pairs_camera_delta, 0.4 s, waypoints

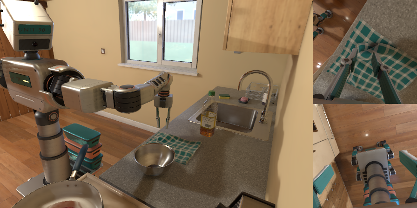R -848 73 786, -1 94 35, -84 -20 50, 144. L 37 119 1102, -2 94 35, 99 6 -13, 35. Camera 1499, 1 -94 -35

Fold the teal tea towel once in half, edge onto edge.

R: position x=+0 y=+0 z=+0 grip=+1 | L: position x=-3 y=+15 z=+8 rotation rx=-0.5 ry=+35.9 rz=+13.0 grip=-1
